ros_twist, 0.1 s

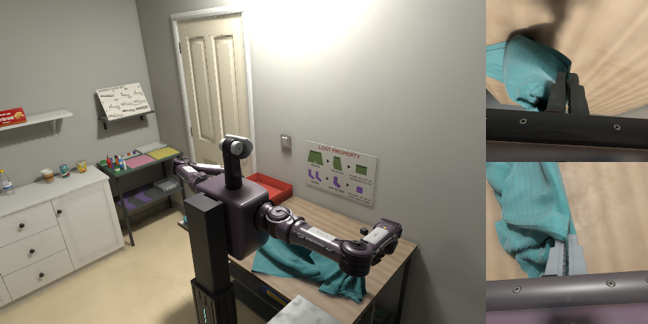R 394 -392 125, 8 58 -81, 99 -15 0, 3. L 399 211 127, 7 -58 -81, 99 13 -1, 3. Base. Camera -696 -884 1100, 63 68 -39, 71 -70 -7

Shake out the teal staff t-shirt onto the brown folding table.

right_twist: {linear: {x: -0.011, y: 0.000, z: 0.005}, angular: {x: 0.00, y: -0.03, z: 0.00}}
right_gripper: {position: 0.000}
left_twist: {linear: {x: -0.011, y: 0.000, z: 0.005}, angular: {x: 0.00, y: -0.03, z: 0.00}}
left_gripper: {position: 0.005}
cmd_vel: {linear: {x: -0.008, y: 0.000}, angular: {z: 0.00}}
